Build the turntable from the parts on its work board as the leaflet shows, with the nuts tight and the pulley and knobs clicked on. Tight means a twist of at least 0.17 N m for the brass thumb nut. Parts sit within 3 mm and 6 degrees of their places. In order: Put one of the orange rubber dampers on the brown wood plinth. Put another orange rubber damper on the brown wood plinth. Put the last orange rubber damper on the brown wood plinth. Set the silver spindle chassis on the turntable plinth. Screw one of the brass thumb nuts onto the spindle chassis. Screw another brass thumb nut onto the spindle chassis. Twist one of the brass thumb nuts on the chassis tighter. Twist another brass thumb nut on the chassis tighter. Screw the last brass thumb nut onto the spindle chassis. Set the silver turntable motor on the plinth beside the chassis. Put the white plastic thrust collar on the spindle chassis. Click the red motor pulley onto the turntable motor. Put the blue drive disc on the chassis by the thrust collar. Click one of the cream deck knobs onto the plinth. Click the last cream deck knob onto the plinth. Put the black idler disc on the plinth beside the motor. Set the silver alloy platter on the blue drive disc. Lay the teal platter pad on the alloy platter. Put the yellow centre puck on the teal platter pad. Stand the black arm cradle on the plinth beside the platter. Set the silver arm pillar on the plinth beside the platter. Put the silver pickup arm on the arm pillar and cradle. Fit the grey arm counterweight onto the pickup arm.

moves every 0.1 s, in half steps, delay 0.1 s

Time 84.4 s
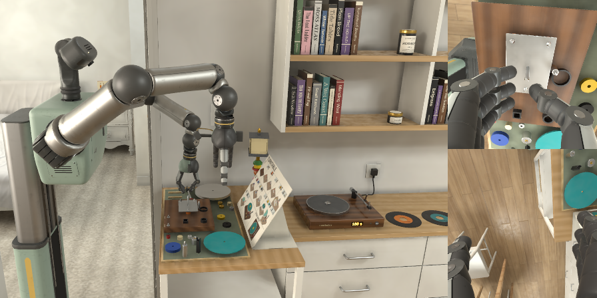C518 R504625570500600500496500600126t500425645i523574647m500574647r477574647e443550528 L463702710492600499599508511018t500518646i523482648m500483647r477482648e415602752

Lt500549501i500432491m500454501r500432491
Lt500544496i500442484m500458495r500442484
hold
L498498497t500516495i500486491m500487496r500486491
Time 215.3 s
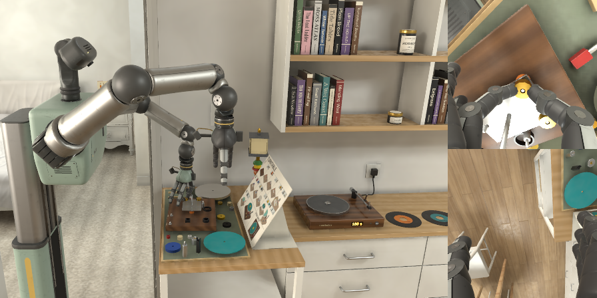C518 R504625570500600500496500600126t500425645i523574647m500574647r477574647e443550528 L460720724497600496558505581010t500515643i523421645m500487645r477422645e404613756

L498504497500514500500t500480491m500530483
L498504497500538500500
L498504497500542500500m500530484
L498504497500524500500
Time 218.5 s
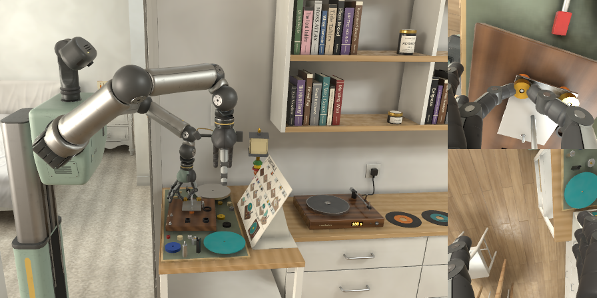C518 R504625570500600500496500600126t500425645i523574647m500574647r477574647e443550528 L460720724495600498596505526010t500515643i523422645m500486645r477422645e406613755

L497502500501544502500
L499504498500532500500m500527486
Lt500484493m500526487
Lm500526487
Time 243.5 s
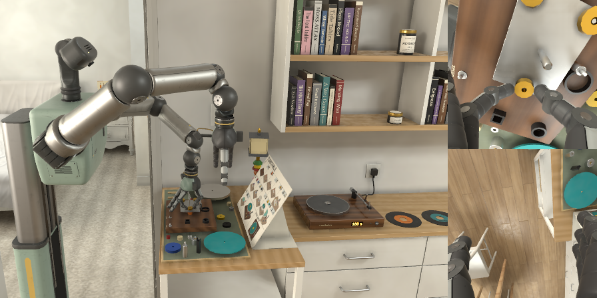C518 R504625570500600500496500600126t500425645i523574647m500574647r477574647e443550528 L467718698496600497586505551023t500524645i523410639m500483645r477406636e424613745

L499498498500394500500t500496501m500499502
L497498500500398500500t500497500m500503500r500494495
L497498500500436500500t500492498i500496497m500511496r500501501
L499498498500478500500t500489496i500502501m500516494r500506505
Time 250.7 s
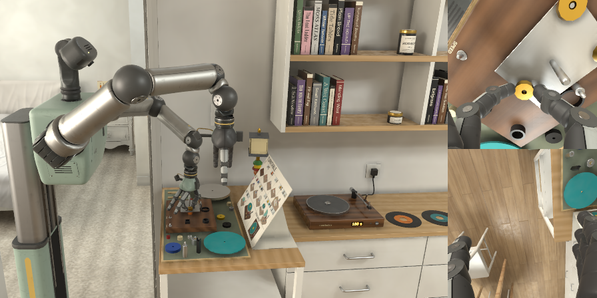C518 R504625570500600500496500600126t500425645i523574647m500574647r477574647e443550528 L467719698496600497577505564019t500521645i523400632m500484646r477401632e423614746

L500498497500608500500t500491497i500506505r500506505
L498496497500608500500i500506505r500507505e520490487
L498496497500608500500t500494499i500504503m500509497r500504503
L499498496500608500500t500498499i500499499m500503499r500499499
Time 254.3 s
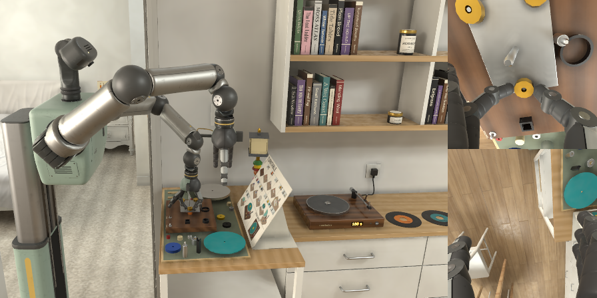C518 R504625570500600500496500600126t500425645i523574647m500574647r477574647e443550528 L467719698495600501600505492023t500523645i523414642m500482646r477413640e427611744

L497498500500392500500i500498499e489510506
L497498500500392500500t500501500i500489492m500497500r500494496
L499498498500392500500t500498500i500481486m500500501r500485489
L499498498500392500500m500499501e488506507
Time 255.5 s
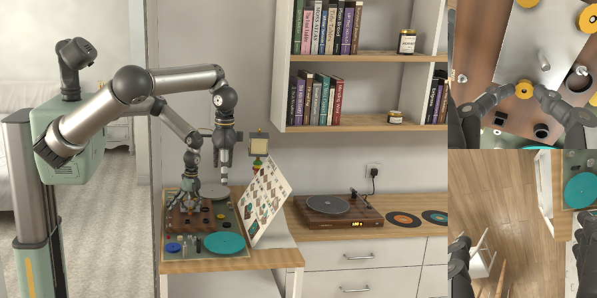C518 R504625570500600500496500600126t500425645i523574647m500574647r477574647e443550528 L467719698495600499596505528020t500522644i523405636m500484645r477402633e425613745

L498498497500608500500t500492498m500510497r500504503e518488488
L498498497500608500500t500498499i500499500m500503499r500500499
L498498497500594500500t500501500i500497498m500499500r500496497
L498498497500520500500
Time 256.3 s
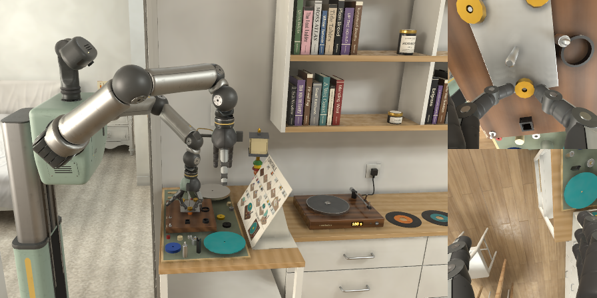C518 R504625570500600500497500600126t500425645i523574647m500574647r477574647e443549528 L467719698495600500600505492023t500523645i523405636m500483645r477402633e426612744

L499500498500392500500i500499499m500498501r500499499
L499498498500394500500r500499499e491510505
L498498497500392500500t500499500i500493493r500494494
L499498498500390500500t500496500i500493494m500501501
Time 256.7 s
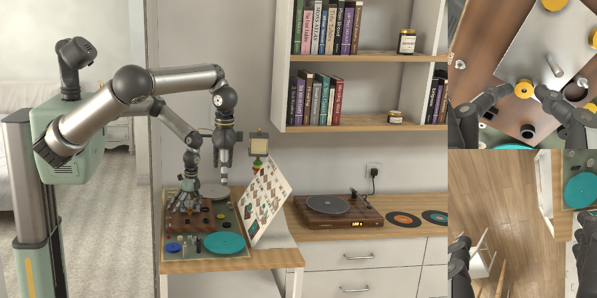C518 R504625570500600500496500600126t500425645i523574647m500574647r477574647e443549528 L467719697496600497575505566025t500524645i523404635m500481646r477404635e423614746

L499500498500406500500t500497500i500495496m500503500r500494495
L499500498500482500500t500494498i500502502m500509497r500498498e504496499
L498498497500562500500t500491497i500506505m500514495r500502502
L498498497500600500500t500490497i500506505m500514495r500507505
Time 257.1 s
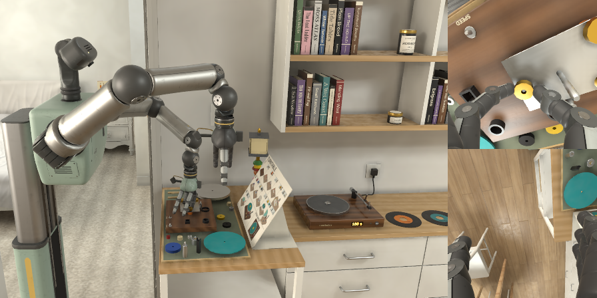C518 R504625570500600500496500600126t500425645i523574647m500574647r477574647e443550528 L467719697498600496546505589020t500521644i523400631m500484645r477401632e422615747

L498498497500610500500i500506505
L499496498500610500500t500490497i500506505r500506505
L499496498500608500500i500507505r500507504
L499498498500608500500t500492498m500510497r500507504e522488485
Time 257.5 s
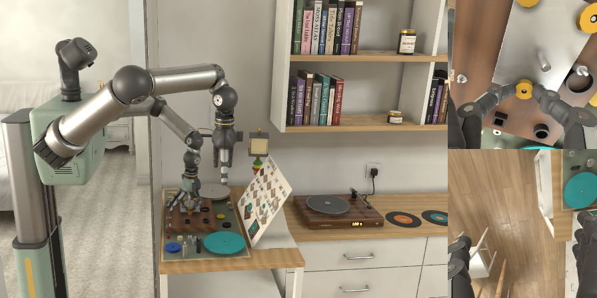C518 R504625570500600500496500600126t500425645i523574647m500574647r477574647e443550528 L467719698495600498596505528017t500520644i523407637m500486645r477408637e425614745

L499498498502606499500t500494499i500502501m500507498r500504502
L499498498502608499500t500498499i500498498m500503499r500497499
L499498498500594500500t500500499i500496498m500501499r500496498
L499498498500518500500m500501499r500496498e508496494
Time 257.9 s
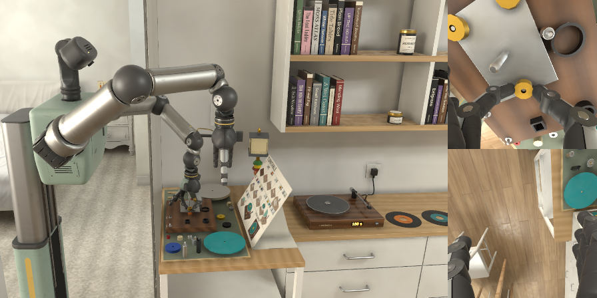C518 R504625570500600500496500600126t500425645i523574647m500574647r477574647e443550528 L467719698496600503587505451020t500521645i523410639m500484646r477410639e427611743

L498498497500436500500t500501500m500501499r500499499
L498498497500398500500t500501500m500501499r500496497
L497498500500390500500t500502500m500500499
L497498500499392498500t500502500
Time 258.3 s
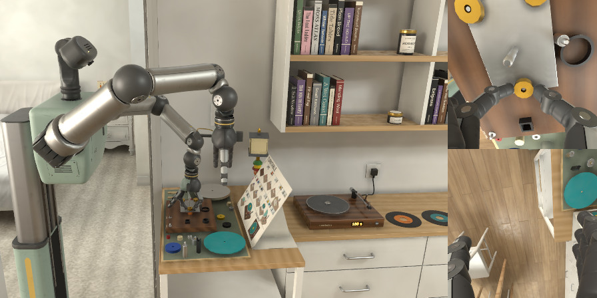C518 R504625570500600500496500600126t500425645i523574647m500574647r477574647e443549527 L467719697495600501600505493022t500522644i523407637m500482646r477410639e427612743

L497498500500392500500t500502500e491504507
L497498500500390500500t500501500
L499496498500394500500t500500501i500490492m500498502r500489491
L499498498500392500500t500496501m500497502
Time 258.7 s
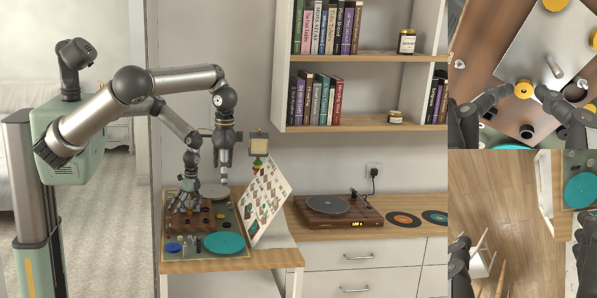C518 R504625570500600500497500600126t500425645i523574647m500574647r477574647e443550528 L467719698496600497574505567024t500524644i523407637m500482645r477408638e424614746

L499498498500408500500
L499498498500482500500t500498499m500503499
L499498498500564500500t500495498i500501500m500510497r500498498
L499498498500600500500t500492497i500505504m500515495r500503502e521486488
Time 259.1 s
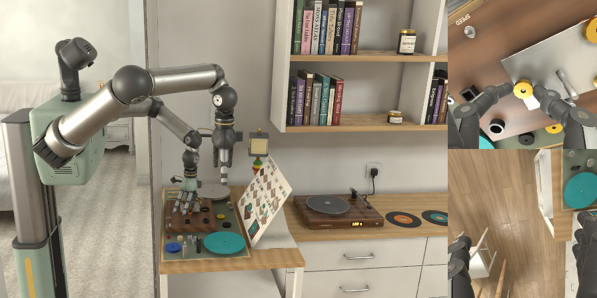C518 R504625570500600500496500600126t500425645i523574647m500574647r477574647e443550528 L467719698498600495546505589022t500522645i523398630m500481646r477400632e421616747

L499498498502608499500t500490496i500506505m500516494r500506505
L499498498502608499500t500491497i500506505m500514495r500506505
L499498498500610500500i500506505m500513495r500504503
L496498498500608500500t500493498i500507505m500512496r500504503
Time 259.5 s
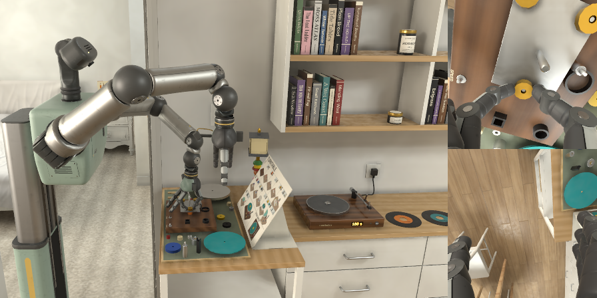C518 R504625570500600500496500600126t500425645i523574647m500574647r477574647e443550528 L467719698495600499596505528018t500520644i523404635m500484646r477407637e425613745

L496496498500608500500t500495498i500504503m500509497r500502501e517488489
L498498497500608500500t500498499i500499499m500503499r500499499
L498496497500594500500t500499500i500496497m500499500
L498496497500520500500t500501500
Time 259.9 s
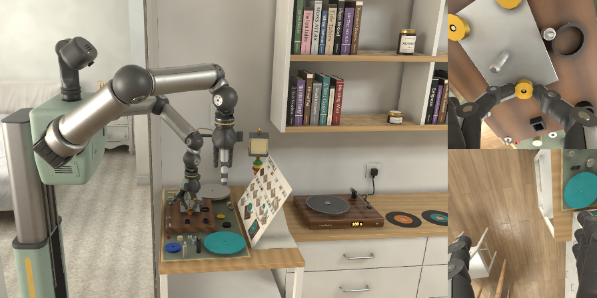C518 R504625570500600500496500600126t500425645i523574647m500574647r477574647e443550528 L467719698496600502587505452020t500521644i523408638m500484646r477412640e427611743

L496498498500438500500m500499500e500502500
L496500498500398500500t500501500
L497498500500392500500t500502500m500498500
L497498500500392500500
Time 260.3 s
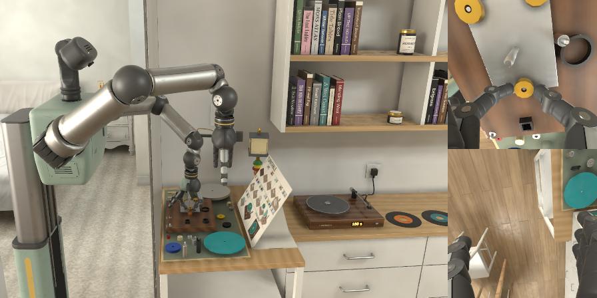C518 R504625570500600500496500600126t500425645i523574647m500574647r477574647e443550528 L467719697495600500600505493023t500523645i523405636m500482646r477412640e427611744

L499498498500392500500
L499498498500392500500
L499498498500392500500t500499500i500492494m500501500r500486489e491506505
L499498498500392500500t500498500m500499500
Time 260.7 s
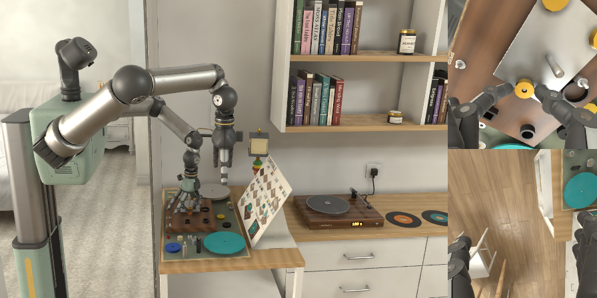C518 R504625570500600500496500600126t500425645i523574647m500574647r477574647e443550528 L467719697496600496574505567025t500524645i523405635m500481646r477411640e423614746

L499500498500400500500t500497499i500495496m500504499r500489491
L496500498500438500500t500493498i500503502m500510497r500498498
L498498497500476500500t500500501i500499499m500500501r500497497
Lt500499500i500499499m500501500r500497497
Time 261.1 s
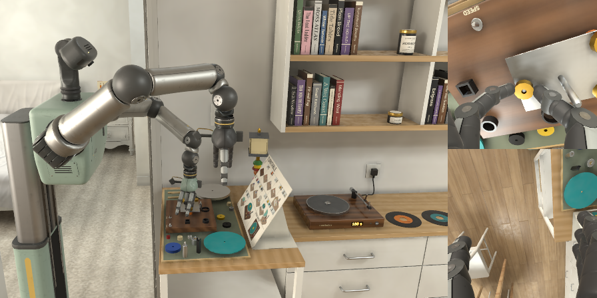C518 R504625570500600500496500600126t500425645i523574647m500574647r477574647e443550528 L467719697499600495525505597020t500522644i523401632m500484645r477402633e421616747

Lt500495499i500501501m500506498r500498498
Lt500489497i500506505m500515495r500502501
L499498498500508500500m500514495r500505503
L499498498500546500500i500506505r500505503
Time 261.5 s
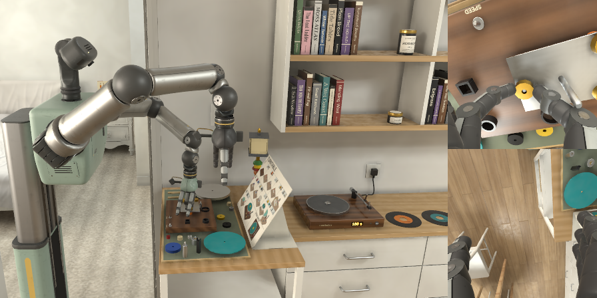C518 R504625570500600500496500600126t500425645i523574647m500574647r477574647e443550528 L467719697499600495525505597016t500520644i523402633m500486645r477405636e421616747

L499500498500586500500t500492498i500507505m500509497r500503502
L499500498500604500500t500494498i500507505m500506498e521488488
L499498498502606499500t500497499i500504503m500503499r500497498
L497498500502608499500t500498500i500502501m500501500r500495496
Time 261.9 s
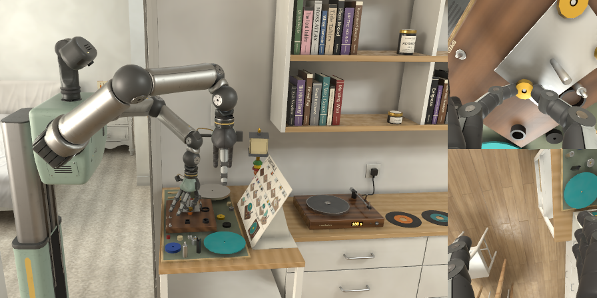C518 R504625570500600500496500600126t500425645i523574647m500574647r477574647e443549528 L467719697496600497577505564013t500518644i523410639m500488645r477413641e423614746

L497498500500608500500t500499500i500498498m500501500r500493495
L497498500500608500500t500499500i500495496m500500501r500492494e520490487
L497498500500608500500i500497498r500496497
L499498498500610500500t500499500i500500501r500498499
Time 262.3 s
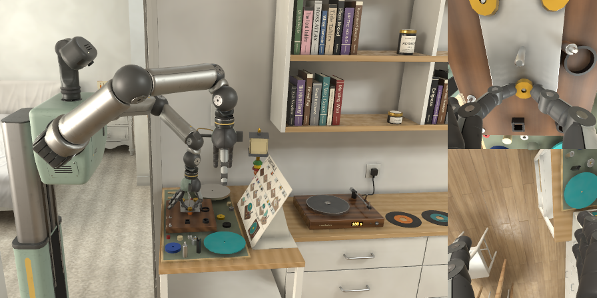C518 R504625570500600500496500600126t500425645i523574647m500574647r477574647e443549528 L467719698495600501599505489015t500519644i523408637m500486646r477410639e426612744

L499498498500594500500t500500499i500503502m500500499r500501501
L497498500500516500500t500501500i500502502m500499499r500499500
L497498500500438500500t500502500m500499499e500502500
L497498500500400500500t500502500m500499499
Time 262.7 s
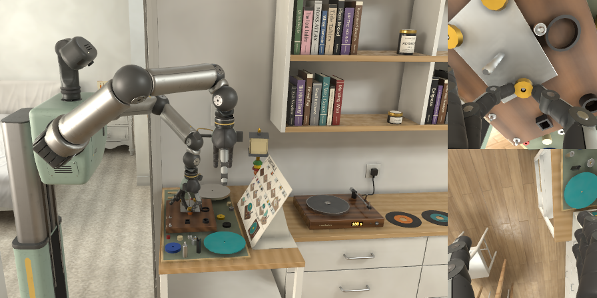C518 R504625570500600500496500600126t500425645i523574647m500574647r477574647e443549528 L467719698495600502589505454018t500520644i523412641m500484646r477411640e428611743

L497498500502392499500t500503500m500496500
L497500500500390500500t500503500r500499499
L499498498500392500500t500503500i500497498
L497498500500392500500m500498500r500497498e489508506
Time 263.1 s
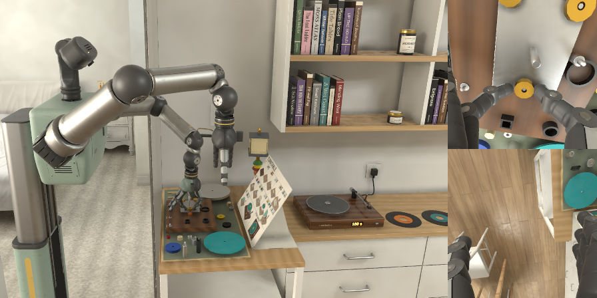C518 R504625570500600500496500600126t500425645i523574647m500574647r477574647e443549528 L467719698495600498594505533025t500523645i523411640m500481646r477411639e425613745

L497498500500392500500t500499501i500487489m500500501r500487490
L497498500500392500500t500496501i500488490m500502501
L499498498500408500500t500496500
L499498498500482500500t500496499i500494495m500505499r500498498
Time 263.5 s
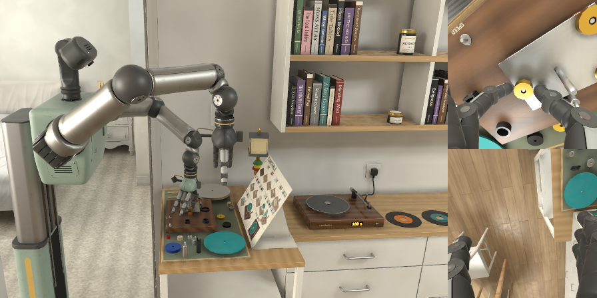C518 R504625570500600500496500600126t500425645i523574647m500574647r477574647e443549528 L467719698498600496542505590024t500523645i523403634m500481647r477400631e422615747

L498498497500564500500t500493497i500498499m500511496r500502502e517490492
L498498497500602500500t500492497i500503503m500513495r500506505
L500498497500608500500t500493498i500507506m500510497r500506505
L500496497500608500500t500494499m500507498r500506505
